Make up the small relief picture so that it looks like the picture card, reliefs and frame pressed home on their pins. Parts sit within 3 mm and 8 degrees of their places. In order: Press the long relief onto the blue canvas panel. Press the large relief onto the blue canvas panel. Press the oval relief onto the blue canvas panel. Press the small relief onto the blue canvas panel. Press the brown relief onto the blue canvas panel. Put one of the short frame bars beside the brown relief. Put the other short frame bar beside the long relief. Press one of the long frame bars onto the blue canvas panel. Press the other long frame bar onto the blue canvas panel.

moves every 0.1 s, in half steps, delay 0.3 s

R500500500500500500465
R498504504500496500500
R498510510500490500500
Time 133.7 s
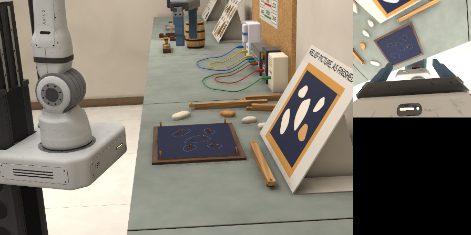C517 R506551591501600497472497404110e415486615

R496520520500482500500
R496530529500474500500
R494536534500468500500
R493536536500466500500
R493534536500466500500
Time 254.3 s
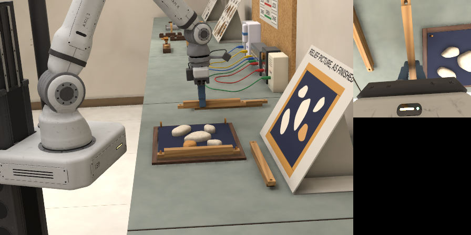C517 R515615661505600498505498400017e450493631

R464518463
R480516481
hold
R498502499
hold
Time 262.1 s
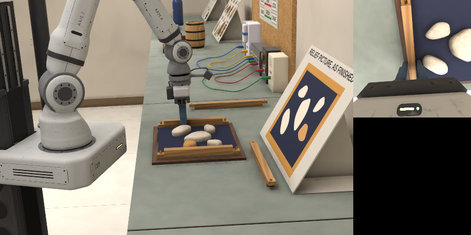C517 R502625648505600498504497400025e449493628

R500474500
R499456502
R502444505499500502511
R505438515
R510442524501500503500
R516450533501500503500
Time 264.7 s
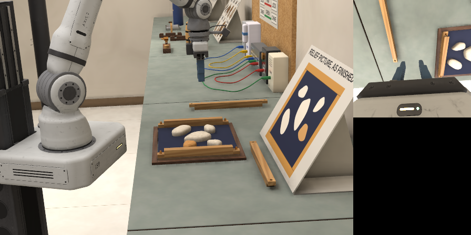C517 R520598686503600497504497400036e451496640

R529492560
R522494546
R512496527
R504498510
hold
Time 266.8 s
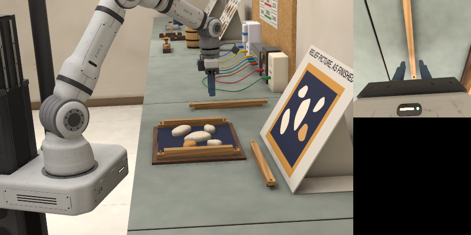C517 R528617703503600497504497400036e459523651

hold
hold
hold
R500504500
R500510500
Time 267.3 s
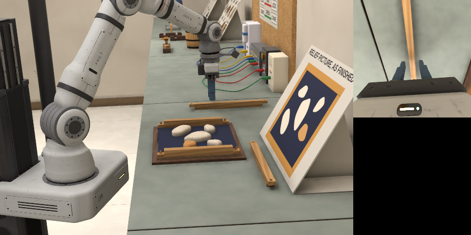C517 R528620703503600497504497400036e459528650

R498516499
R498518499
R498520499
R498520499
R498520499
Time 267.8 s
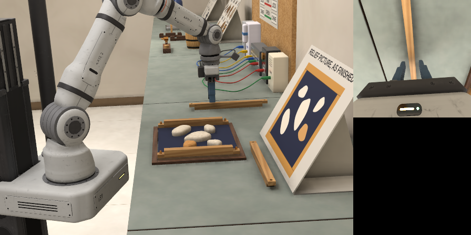C517 R528623703503600497504497400036e459528650

R500520500
R502516501
R500510500
hold
hold
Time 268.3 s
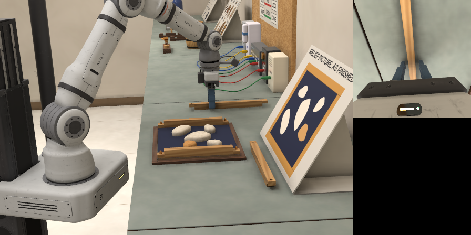C517 R528628703503600497504497400036e461529652

R500498500500498500492
hold
R500500500500500500492
hold
hold
hold
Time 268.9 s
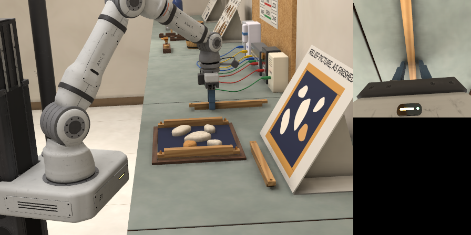C517 R528629703503600497505497400036e461530652

hold
R500500500500500500492
R500500500500500500492
hold
hold
R500498500500500500492
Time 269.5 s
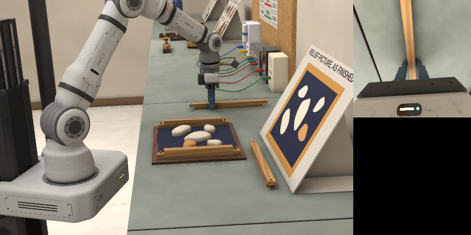C517 R528629703503600497505497400028e461530652

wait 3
R500500500500500500492
hold
hold
R499486497500502500500
R497468497500506500500
R495450491500514500500
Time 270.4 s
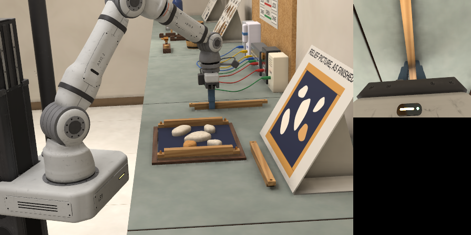C517 R528629703503600497505497400017e461530652

R493444486500520500500
R485456474500526500500
R475474466500530500500
R470484457500532500500
R466486451500532500500
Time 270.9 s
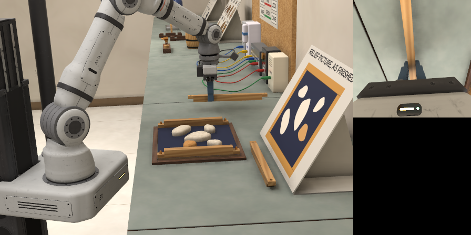C517 R526618700502600497493497400017e456525647

R464488448500532500500
R460490446500532500500
R461492444499530502500
R461494442499530502500
R461494442500532500500
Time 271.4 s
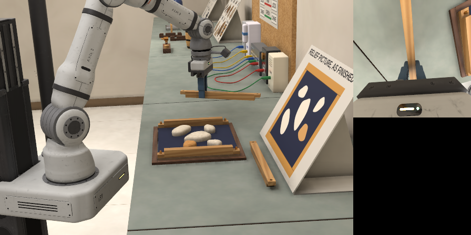C517 R518615689501600497467498406017e449520640

R461496444498532499500
R464496446498532499500
R468498447500532500500
R468498452500530500500
R469500454499530502500
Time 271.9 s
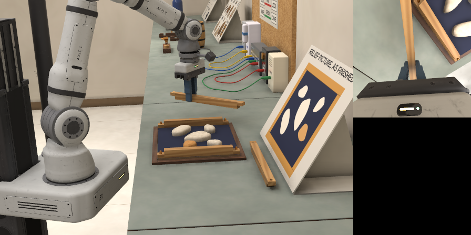C517 R507613673500600497441498420017e437514630

R471500455497532501500
R473500456498532499500
R472500458500532500500
R472500458500530500500
R472500458500530500500
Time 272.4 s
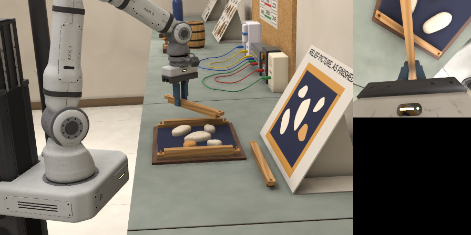C517 R498613660499600497420497440017e427512622

R473500456498532499500
R473502452498532499500
R472502449500532500500
R471502444499530502500
R472506438497528501500
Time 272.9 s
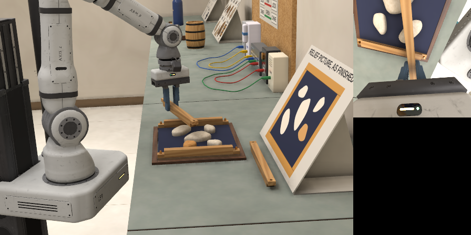C517 R490614647499600497405498469017e415511615

R477518436498522499500
R483528443500514500500
R491530466
R497524488497502501500
R499512497
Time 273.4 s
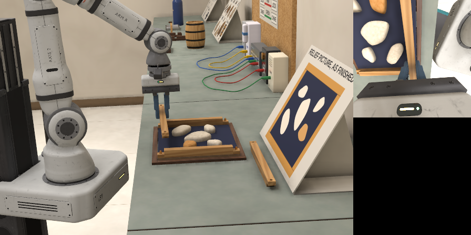C517 R483616633498600498400498492017e407511613

R502504501
hold
hold
hold
R500500500
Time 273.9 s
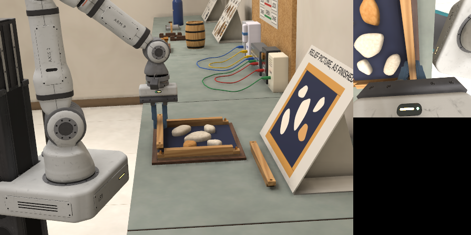C517 R482621629497600497400497495017e409511613

R500504500498502499500
R500506500
R499504502498500499500
R500502500
R500502500
hold
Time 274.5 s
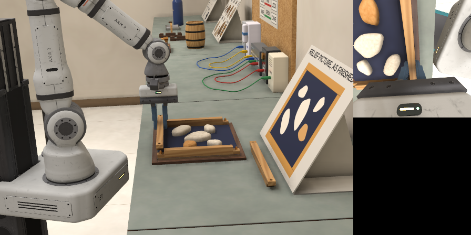C517 R482622629497600497400497496017e409511613

hold
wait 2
R499502497497500501500
R499504497
hold
R500502500
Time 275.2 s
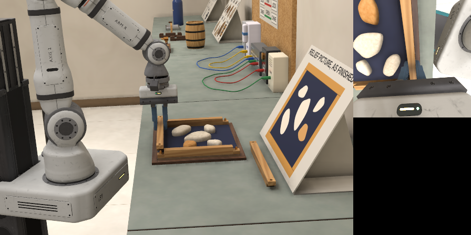C517 R482622629498600496400498496017e410511614

hold
R500502500
hold
R500502500
R500502500
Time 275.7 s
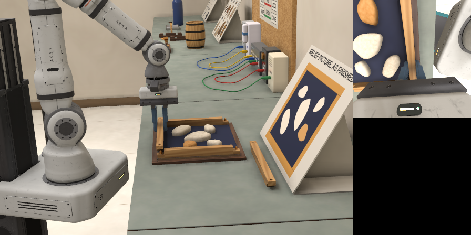C517 R482623629497600495400497496017e411511614

R500502500
R500502500
hold
R498502499
R500502500
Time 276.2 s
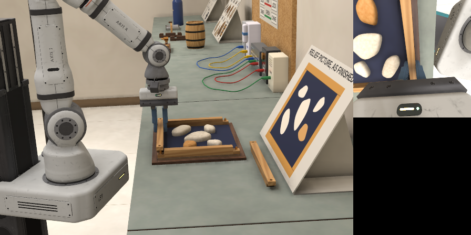C517 R482624629497600495400497496017e411511614

R500504500
hold
R500498500500500500500
R500498500503500499500
hold
hold
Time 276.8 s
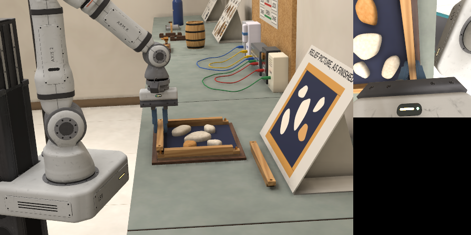C517 R482624629497600494400497496017e412511614

hold
hold
R499500502502498501500
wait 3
R500500500502498501500
R500500500502500501500
R500500500502500501500
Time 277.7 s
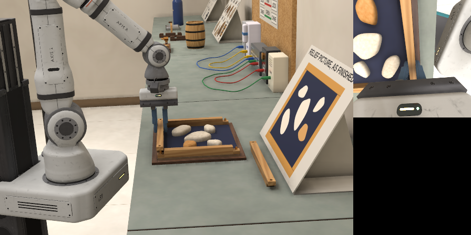C517 R482624629498600496400497496017e411511614

R500500500
hold
hold
R500500500
hold
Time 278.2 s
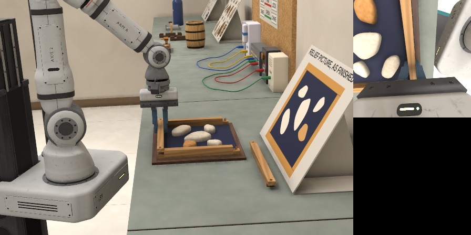C517 R482625629497600497400497495017e412511614

hold
R500500500
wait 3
R500502500503500499500
hold
R498502499
R500504500
hold
R499506502
hold
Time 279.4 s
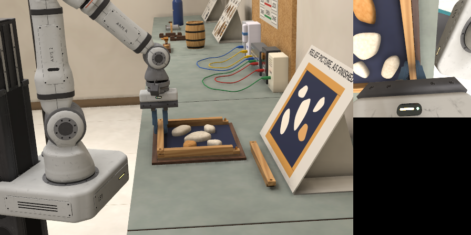C517 R482625629498600498400497495017e412511614

R497506501
R497508501
R499510502
R499512502
R499514502
R499516502
R499518502
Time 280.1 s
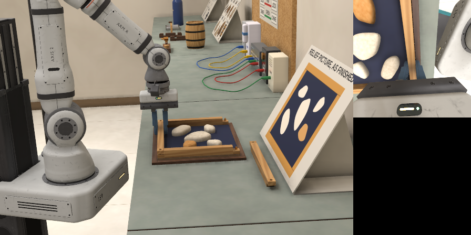C517 R482626629498600498400497495017e412510614

R499520502
R499522502
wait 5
R498516499
R498510499
R498506499
R498502499
R498500499
R498498499
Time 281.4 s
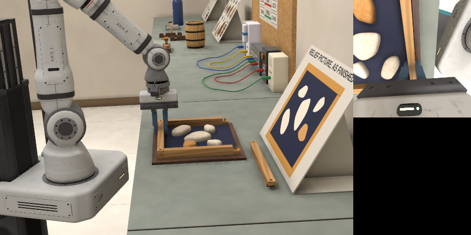C517 R482626629498600498400498495017e412511614

hold
R498496499
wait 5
R500498500
R500500500500500500514
R500500500500500500509
hold
hold
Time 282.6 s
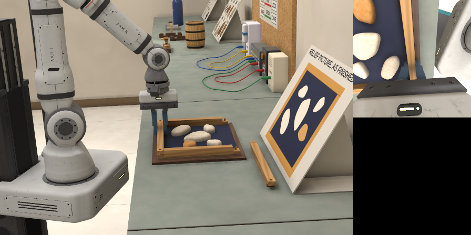C517 R482626629498600498400498495017e412511614

hold
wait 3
R502484501
R503468499
R513452490502500501500
R527446481
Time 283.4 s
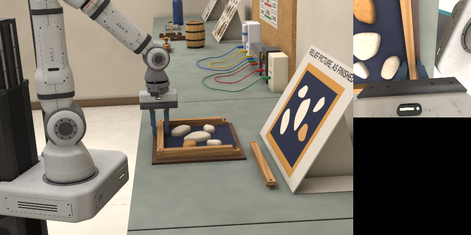C517 R482626629498600498400497495026e412511614

R546458469
R557476459
R565488454
R566490452500500500503
R566494452
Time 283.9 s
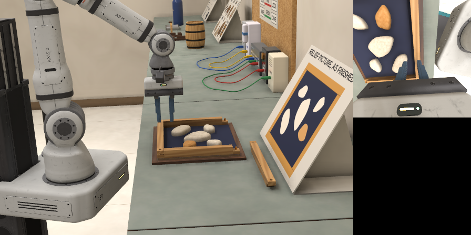C517 R489614624497600499400497495026e412511614

R564496451
R564498451
R564500451
R565502449
R563504449
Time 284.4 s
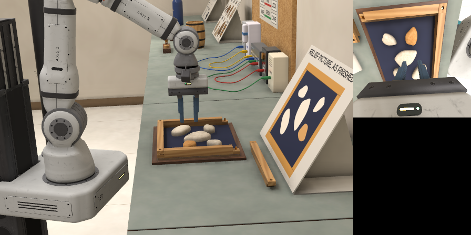C517 R506612611497600500400497495029e428511614

R561504448
R561504448
R563506449
R563508449
R561512448
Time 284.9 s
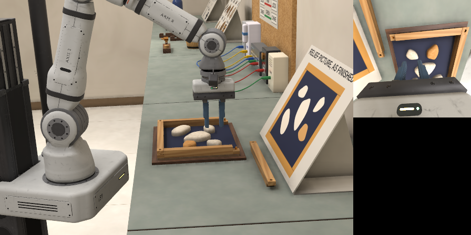C517 R524613597497600500400497495029e444515610

R560514450
R558522455
R553530462
R537528474
R520522489
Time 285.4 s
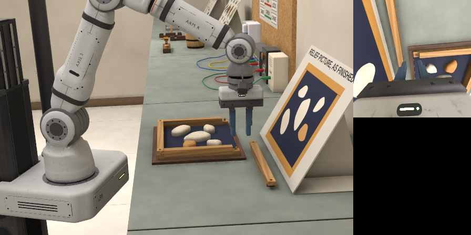C517 R539615585497600500400497495029e457520605

R505510498
hold
R500500500
hold
hold
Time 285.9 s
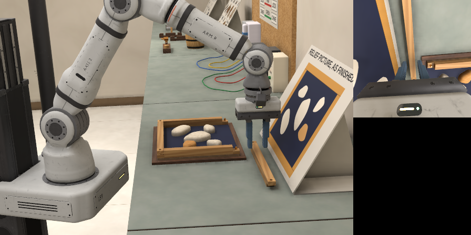C517 R547621579497600499400497495029e467526601

hold
R500504500498500499500
R501508498
R499514497
R499520497500502500500
R500522500
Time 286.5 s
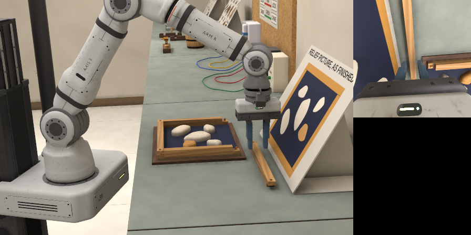C517 R547622579497600498400497495029e467526601

R500522500
R500516500
R500510500
R500504500
hold
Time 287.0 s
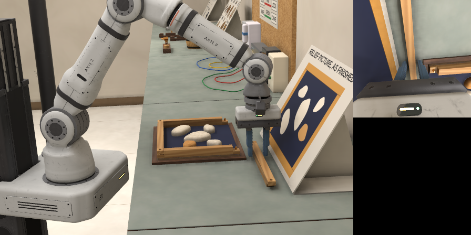C517 R547627579497600498400497496029e468527601

R500500500498500499492
hold
R500498500500500500492
R500498500500500500492
R500500500500500500492
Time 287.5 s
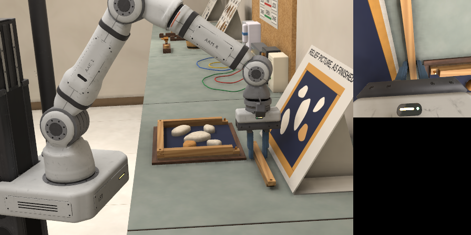C517 R547628579498600498400497496021e469527601

hold
R498500499500500500492
hold
hold
hold
R499488502
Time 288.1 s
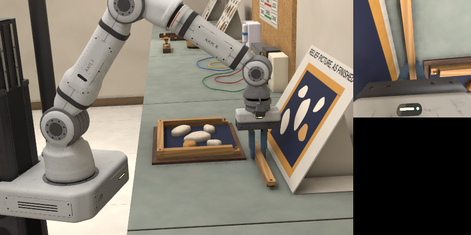C517 R547628579498600498400497496017e469527601

R499474502
R499456508
R497448516
R490454533
R484470548
R481482555498498499500
